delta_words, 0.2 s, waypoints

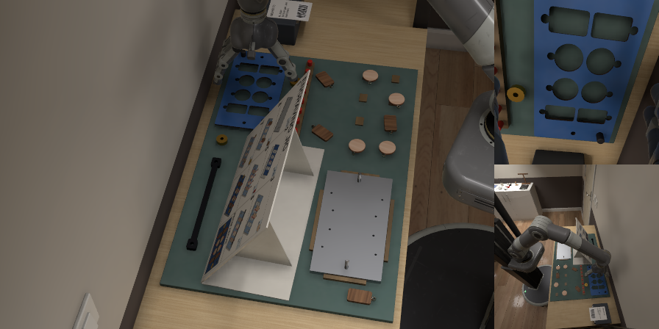R -37 1381 1387, -1 100 -2, -99 -1 13, 152, tips 0 -92 176, 30 90 178, 0 90 178, -30 90 178. Base. Camera 1487, -3 78 62, 100 4 0

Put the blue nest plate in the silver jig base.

R left 2 down 11 away 10 tipaway 1 cw 4 tipright 1t500500500i500500500m500500500r500500500 B500500500
